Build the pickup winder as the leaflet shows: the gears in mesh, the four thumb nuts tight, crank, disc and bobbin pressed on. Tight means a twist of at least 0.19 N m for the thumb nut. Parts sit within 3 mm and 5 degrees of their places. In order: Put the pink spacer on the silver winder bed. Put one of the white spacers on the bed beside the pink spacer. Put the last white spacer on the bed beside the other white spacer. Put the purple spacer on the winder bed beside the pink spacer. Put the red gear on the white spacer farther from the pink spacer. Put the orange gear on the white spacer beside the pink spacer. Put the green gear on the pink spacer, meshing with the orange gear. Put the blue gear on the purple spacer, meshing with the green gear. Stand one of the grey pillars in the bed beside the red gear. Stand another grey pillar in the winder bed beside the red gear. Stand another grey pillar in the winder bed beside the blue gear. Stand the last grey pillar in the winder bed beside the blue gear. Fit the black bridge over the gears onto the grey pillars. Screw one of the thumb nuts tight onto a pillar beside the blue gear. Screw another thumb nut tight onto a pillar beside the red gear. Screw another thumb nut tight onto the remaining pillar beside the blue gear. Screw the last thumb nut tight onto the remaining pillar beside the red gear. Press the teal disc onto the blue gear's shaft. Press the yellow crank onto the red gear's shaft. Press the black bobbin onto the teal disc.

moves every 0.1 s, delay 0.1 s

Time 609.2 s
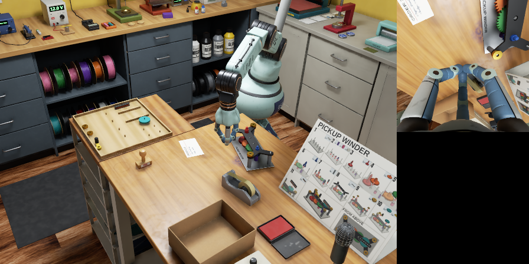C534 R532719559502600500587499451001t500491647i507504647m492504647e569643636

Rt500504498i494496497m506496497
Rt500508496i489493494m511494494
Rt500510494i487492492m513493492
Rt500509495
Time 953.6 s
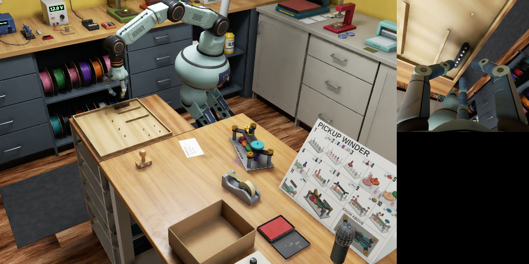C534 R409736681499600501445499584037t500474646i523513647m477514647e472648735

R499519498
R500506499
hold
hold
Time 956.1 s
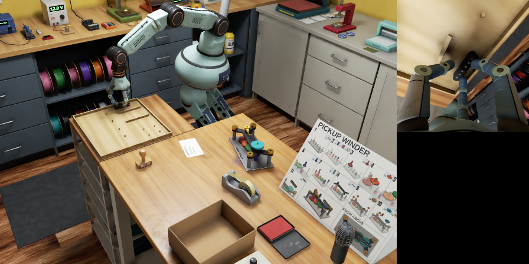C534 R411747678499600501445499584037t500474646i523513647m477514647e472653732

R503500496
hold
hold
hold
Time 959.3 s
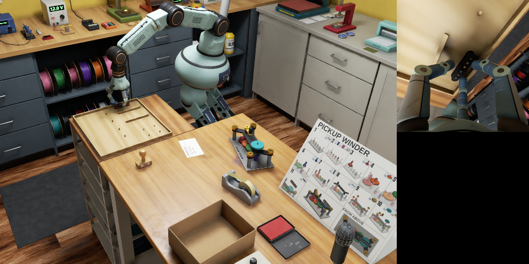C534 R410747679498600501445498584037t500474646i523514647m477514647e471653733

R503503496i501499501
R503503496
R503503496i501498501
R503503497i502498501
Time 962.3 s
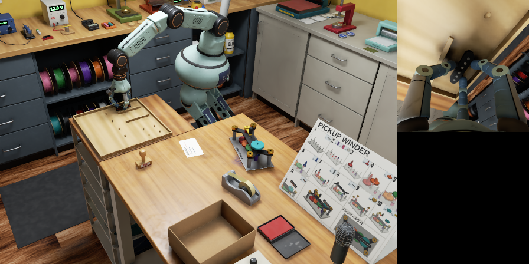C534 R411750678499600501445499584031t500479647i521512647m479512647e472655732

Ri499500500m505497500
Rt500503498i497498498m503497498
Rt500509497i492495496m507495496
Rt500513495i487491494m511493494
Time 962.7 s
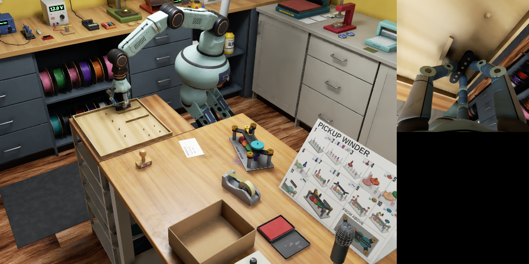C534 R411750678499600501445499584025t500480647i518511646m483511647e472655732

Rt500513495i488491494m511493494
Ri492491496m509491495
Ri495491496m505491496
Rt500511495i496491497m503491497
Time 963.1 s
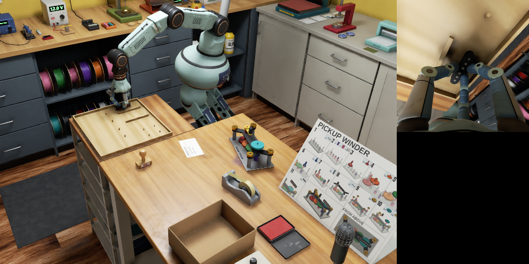C534 R411750678499600501445499584016t500482646i512510645m489510644e472655732

Ri497490497
hold
Rm502490497
hold
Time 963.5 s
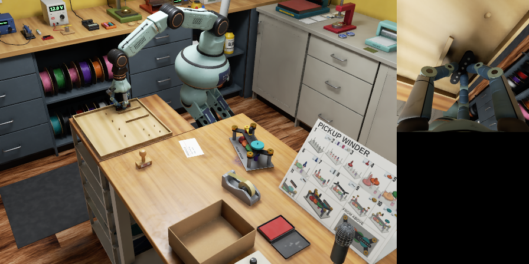C534 R411750678499600501445499584016t500482647i512510645m489510644e472655732

Rt500512494i498490496m501490497
hold
Rt500513494i499490497m500491498
R500499500
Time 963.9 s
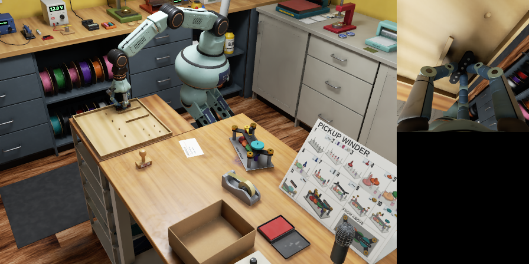C534 R411750678499600501445499584016t500481647i512509644m488509644e472655732

R500497500i500489498
R500495500
R499495501
R499493501i500490497m499490498
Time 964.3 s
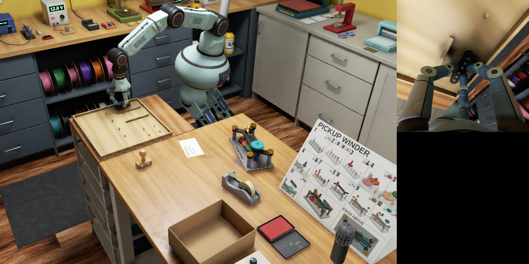C534 R411748678499600501445499584016t500481647i512509645m488509644e472654732

R500491500
R500489500
R500488500
R500490500
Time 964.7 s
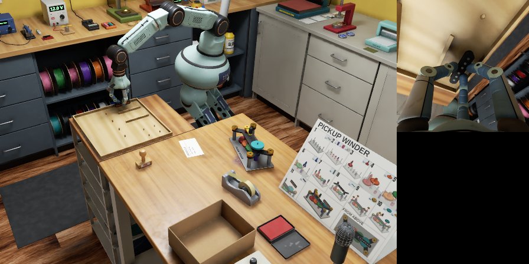C534 R411744678499600501445499584016t500481647i512509645m488509645e472652733

R500495500
hold
R500500500
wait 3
Rt500514493i500490498m499491498
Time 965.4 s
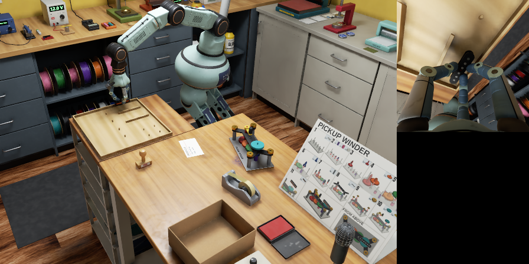C534 R411742678499600501445499584016t500481647i512509645m488509645e472651733

hold
hold
R505496498500497500500
R512492496500493500500
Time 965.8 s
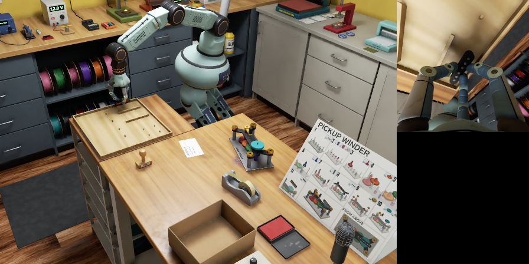C534 R412742678499600501444499583016t500481646i512509645m488509645e473650733

R520486494501489500500
R526481492501486500500
R529480491500484500500
R529480490500484500500
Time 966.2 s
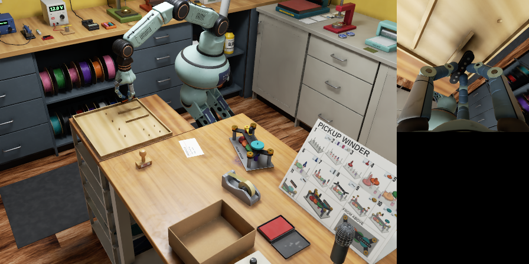C534 R420736675498600501431498572016t500481646i512509645m488509645e478644732

R528480490500484500500
R529480490500484499500
R529479490500484499500
R527480489500485500500
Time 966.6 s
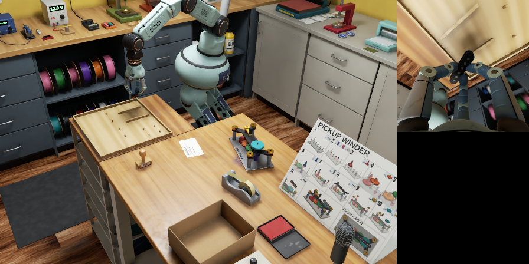C534 R434726671498600500414498551016t500481646i512509645m488509645e489634732

R517487493500490500500
hold
hold
R499500500
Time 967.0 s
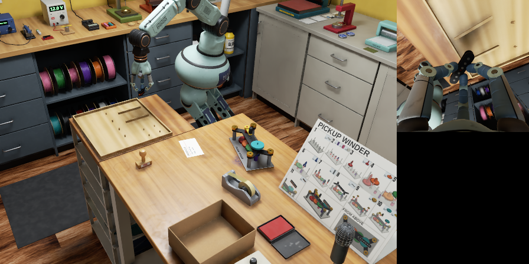C534 R439722669498600500410498543016t500481646i512509645m488509645e492631732

hold
hold
hold
R508499498500497500500
R518498496500494500500
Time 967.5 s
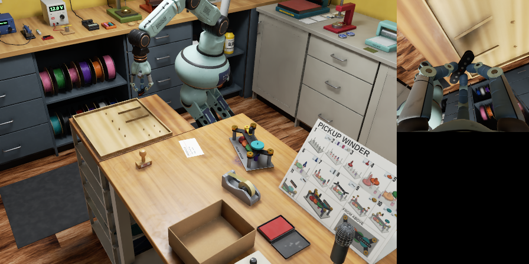C534 R440722669498600500409498542017t500481646i512509645m488509645e493631732

R530496493500490500500
R539495492500487500500
R542494492501486500500
R542495492501485500500
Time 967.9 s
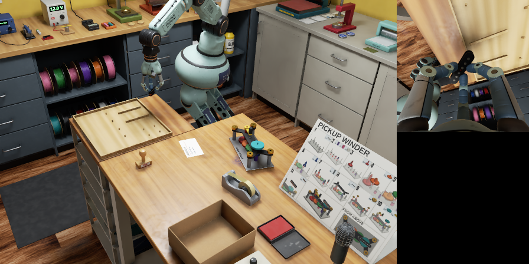C534 R453721666498600500404498528017t500481646i512509645m488509645e499627732

R542495491500485499500
R543495490500485499500
R543495490500485500500
R542495491500485500500
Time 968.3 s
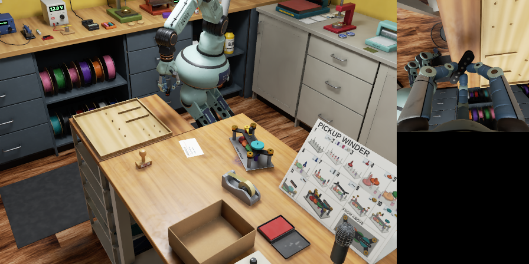C534 R471719662498600500400498505017t500481646i512509645m488509645e510623733

R543494491500485499500
R542495492500486499500
R534496493500489499500
R523498495500493500500
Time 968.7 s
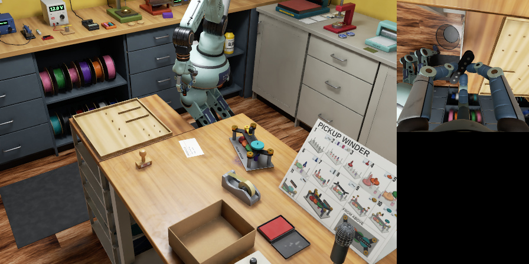C534 R490716659498600499401498484017t500481646i512509645m488509645e519620733

R511499497500496500500
hold
R500500500500500499500
hold
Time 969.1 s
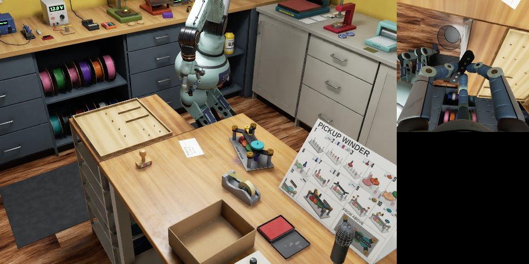C534 R494716658498600499402498479017t500481646i512509645m488509645e522619733

B501500500
B508501500
B520502500
B533503500
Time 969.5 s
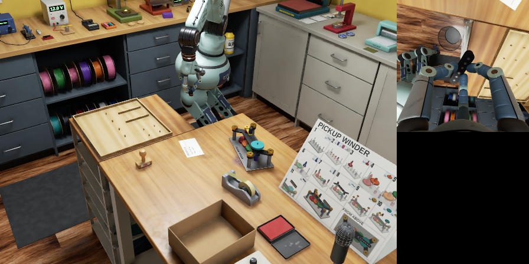C534 R495716657499600499402499479017t500481646i512509645m488509645e523619733

B545504499
B555505499
B561505499
B562505499
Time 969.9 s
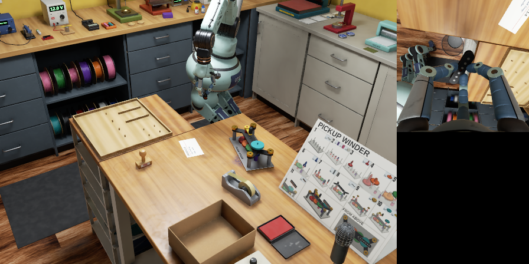C534 R517716647499600499402499479017t500481646i512509645m488509645e546619723

B560505499
B554505500
B546505500
B536504500
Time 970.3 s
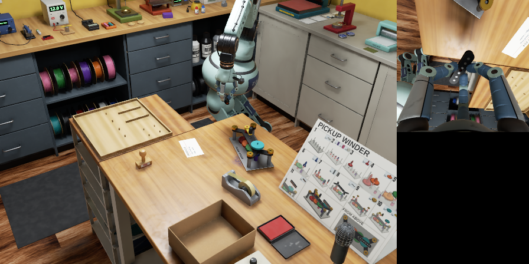C534 R537716638498600499402498479017t500481646i512509645m488509645e563619715

B523502500
B510500500
B504497500
B507492500
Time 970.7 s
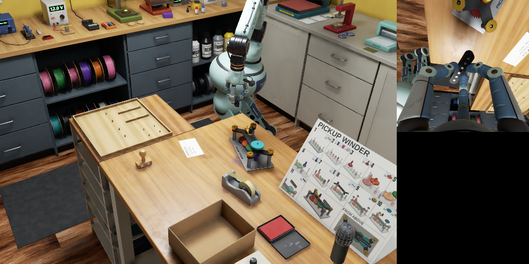C534 R545716634498600499402498479017t500481646i512509645m488509645e573619709

B515485499
B522479499
B528475500
B532471500
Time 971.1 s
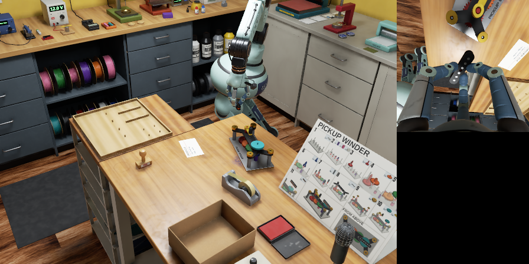C534 R548716623499600499402498480017t500481646i512509645m488509645e576619698

B536468500
B538465500
B539464500
B539464499
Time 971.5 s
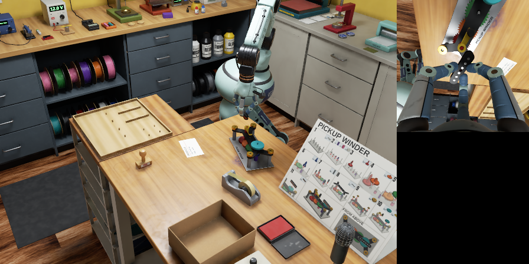C534 R554716605499600499402498480017t500481646i512509645m488509645e581619683

B537466499
B534468499
B531471500
B526476500
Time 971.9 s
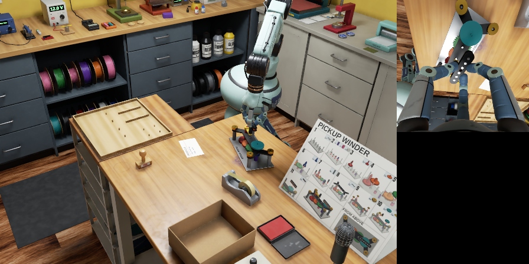C534 R560716582499600499402498480017t500481646i512509645m488509645e589619658

B522480500
B516486500
B509492500
hold
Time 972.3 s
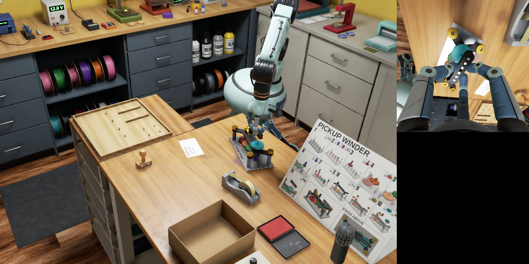C534 R564716572498600500402498480017t500481646i512509645m488509645e592619649

hold
hold
hold
hold
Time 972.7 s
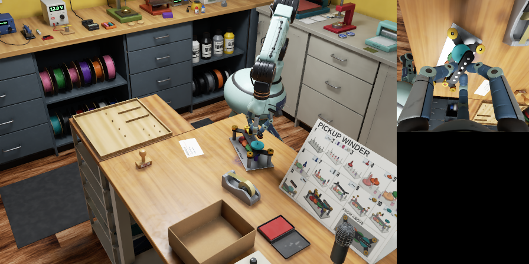C534 R563716573499600499402498480017t500481646i512509645m488509645e592619648

hold
hold
R500502500
R500504499
R501508499500499500500
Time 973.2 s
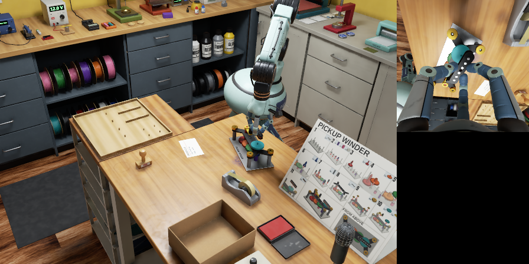C534 R563717573499600499402498480017t500481646i512509645m488509645e592620648

R502510499499499501500
R501511498499499501500
R501511498
R501512498499499500500
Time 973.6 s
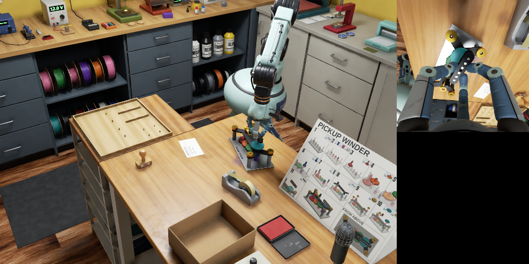C534 R564721572498600498402497478017t500481646i513509645m488509645e592621647

R501511498499499501500
R501507498
hold
R500500500
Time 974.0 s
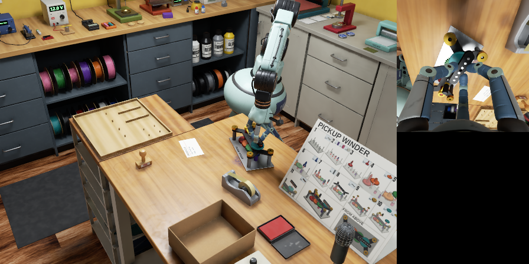C534 R564725571497600498403496478017t500481646i513509645m488509645e592622646

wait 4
R500501500
R500502500
R500502501
R500502501
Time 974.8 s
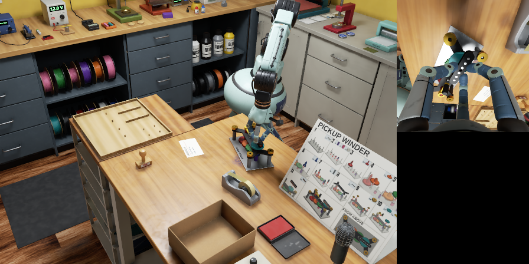C534 R564725571497600498403496478017t500481646i513509645m488509645e592622645

hold
hold
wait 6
R500501500
R500502500
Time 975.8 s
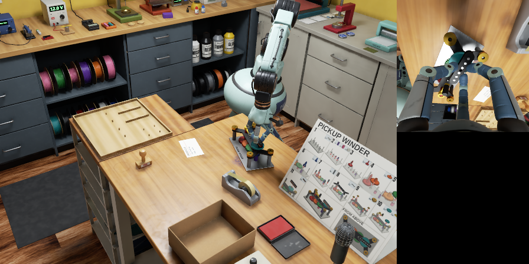C534 R564725571497600498403496478017t500481646i513509645m488509645e592622645

R500503500
R500503500
R500503500
hold
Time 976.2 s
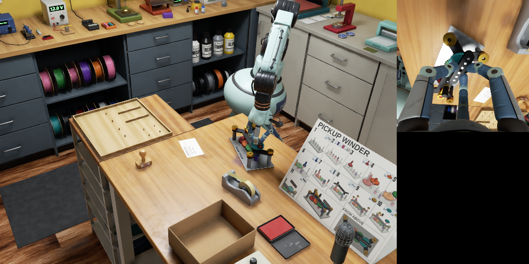C534 R564727571497600498403496478017t500481646i513509645m488509645e592623645

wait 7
R500501500
R500502500
R500503500
R500503500
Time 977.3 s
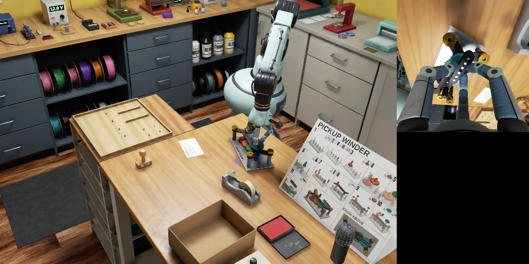C534 R564727571497600498403496478017t500481646i513509645m488509645e592623645

R500502500
hold
hold
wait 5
R500501500
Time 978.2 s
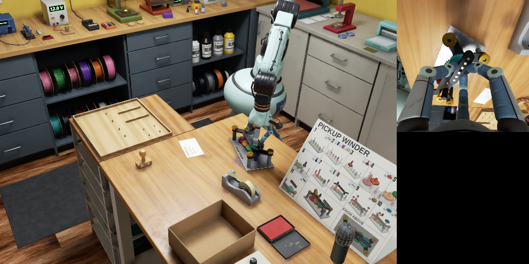C534 R564728571497600498403496478017t500481646i513509645m488509645e592623644

R500502500
hold
hold
hold
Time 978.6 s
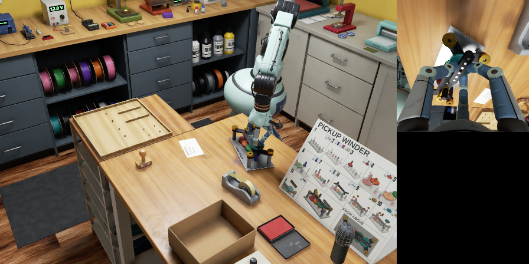C534 R564728571497600497403496478017t500481646i513509645m488509644e592623644

Rt500507497i499496499m500496499
R500500500t500500501i499500500m501500500
Rt500498500i502501500m498501500
Rt500496500i504502500m496502500
Rt500497499
hold
R500499500
